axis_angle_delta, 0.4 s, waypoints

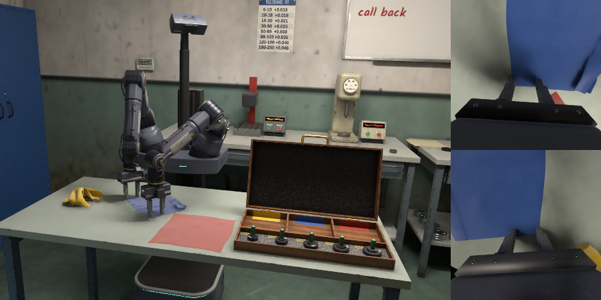R 441 -96 13, 0 0 -100, 76 -64 0, 42. L 588 78 13, 0 0 -100, -76 65 0, 42. Base. Camera 1917 612 636, -95 -18 -24, -20 98 3

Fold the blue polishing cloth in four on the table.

right position: 0.0 -0.1 -0.4; rotation: -0.45 0.85 -0.28 0.1; gripper: 3.4
left position: 0.0 0.0 -0.2; rotation: -0.73 0.63 -0.26 0.1; gripper: 3.6
base: 0.0 0.0 0.0
